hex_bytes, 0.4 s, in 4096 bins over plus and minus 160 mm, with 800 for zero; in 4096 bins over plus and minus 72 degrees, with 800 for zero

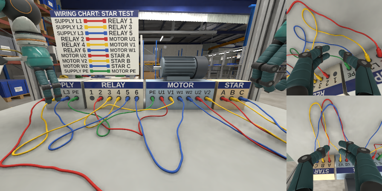R 311 36 242, 0 97 23, -100 0 1, 22, tips 0 -20 146, 12 19 147, -12 19 147. L -302 89 322, 4 100 6, -81 -1 59, 22, tips 0 20 145, 12 -19 147, -12 -19 147. Base. Head 0 15. Camera 184, 0 26 97, 100 0 0

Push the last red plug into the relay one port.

800800800800800800D2A80080080080080080080080080080835382682C819A4DD23800800800800800800800800800800800800800800
